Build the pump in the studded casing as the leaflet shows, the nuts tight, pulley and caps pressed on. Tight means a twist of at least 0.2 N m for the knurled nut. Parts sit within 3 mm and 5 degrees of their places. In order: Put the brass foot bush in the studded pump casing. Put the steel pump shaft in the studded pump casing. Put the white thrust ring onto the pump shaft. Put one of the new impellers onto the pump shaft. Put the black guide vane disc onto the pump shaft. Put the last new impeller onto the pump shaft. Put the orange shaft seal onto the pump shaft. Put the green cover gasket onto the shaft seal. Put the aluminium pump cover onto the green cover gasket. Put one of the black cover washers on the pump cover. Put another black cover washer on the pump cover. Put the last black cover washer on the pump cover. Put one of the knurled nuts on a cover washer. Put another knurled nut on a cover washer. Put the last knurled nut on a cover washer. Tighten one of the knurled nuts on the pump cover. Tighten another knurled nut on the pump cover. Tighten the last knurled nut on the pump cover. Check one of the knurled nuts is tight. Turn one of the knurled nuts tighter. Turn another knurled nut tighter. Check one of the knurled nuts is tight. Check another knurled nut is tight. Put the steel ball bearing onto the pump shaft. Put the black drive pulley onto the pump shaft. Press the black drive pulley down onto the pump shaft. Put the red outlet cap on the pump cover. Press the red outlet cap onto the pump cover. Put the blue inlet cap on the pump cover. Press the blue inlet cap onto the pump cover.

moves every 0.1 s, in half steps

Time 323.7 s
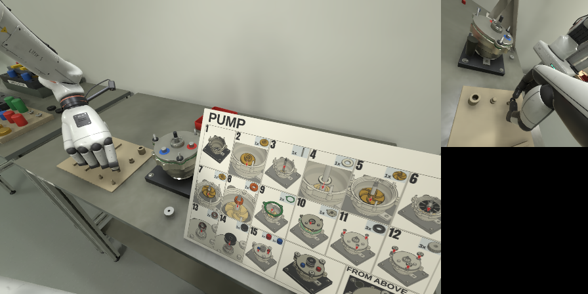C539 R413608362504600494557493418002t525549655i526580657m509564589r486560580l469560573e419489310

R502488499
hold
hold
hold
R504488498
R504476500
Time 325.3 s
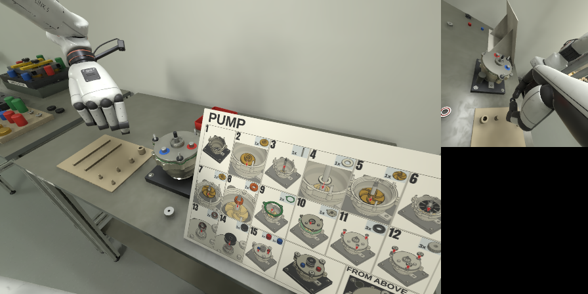C539 R427582371504600494557493418002t525549655i526580657m509564589r486560580l469560573e428481306

R557468523
R557474518
R558486508
R559494501
R561498496
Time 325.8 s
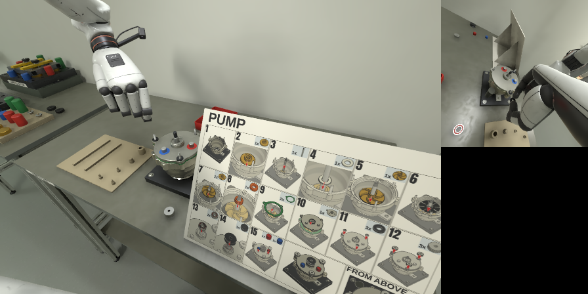C539 R443576376504600494557493418002t525549655i526580657m509564589r486561579l469560572e434481307

R562498493
R567500490
R570500491
R569500489
R568498488
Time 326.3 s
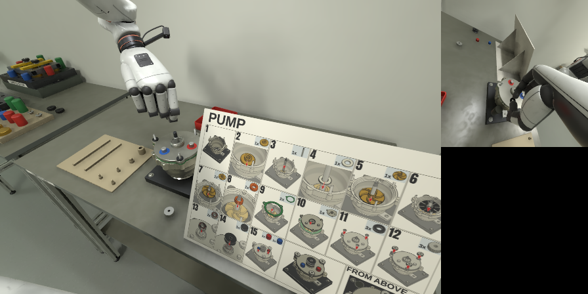C539 R461577374504600494557493418002t525549655i526580657m509564589r486561579l469560572e442478305

R565498487
R560500485
R551510481
R539520480
R521522485
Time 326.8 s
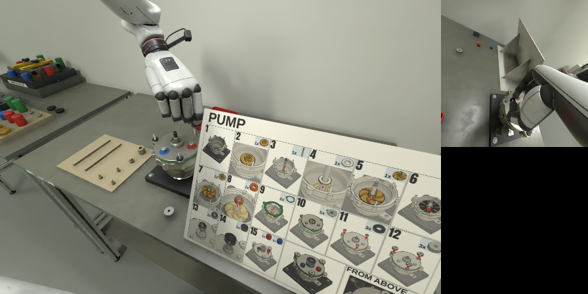C539 R476579370504600494557493418002t525549655i526580657m509564589r486561579l469560572e447476303

R510518493
R503510496
hold
hold
R501500497
hold
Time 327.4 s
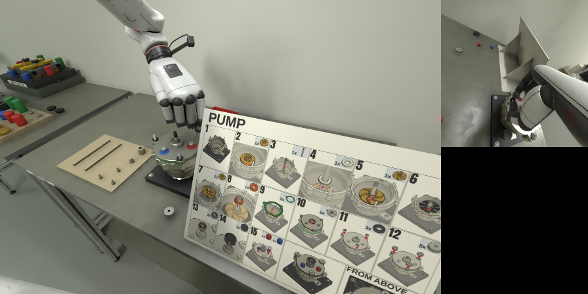C539 R477582369504600494557493418002t525549655i526580657m509564589r486561579l469560572e448476304

R501502497
R501504497
R501504497
R501502497
R501502497
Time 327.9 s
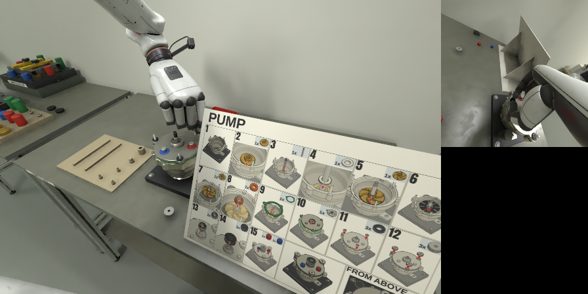C539 R477583369504600494557493418002t525549655i526580657m509564589r486561579l469560572e448476304

R501504497
R501506497
R501504497
R501504497
R502504499
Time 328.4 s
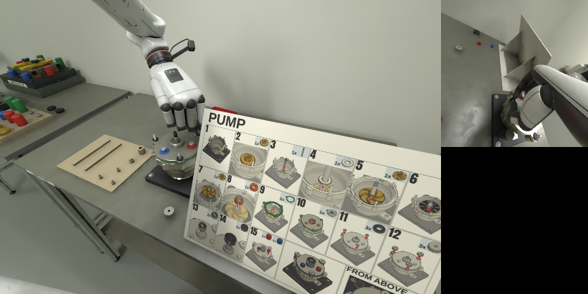C539 R477585369504600494557493418002t525549655i526580657m509564589r486561579l469560572e448477304

hold
hold
hold
Rt500503499i500498499
Rt500499500i500499500
Ri500501500
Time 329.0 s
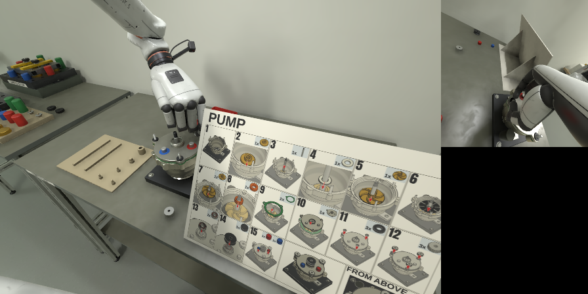C539 R478586369504600494557493418002t525549655i526580657m509564589r486561579l469560572e448477305

Rt500498500i500502500
Rt500497500i500503500
Rt500496500i499507500m500498506r500498505l501497503
Rt500499500m500497510l500498504
Rm499498512r500498510l501497508
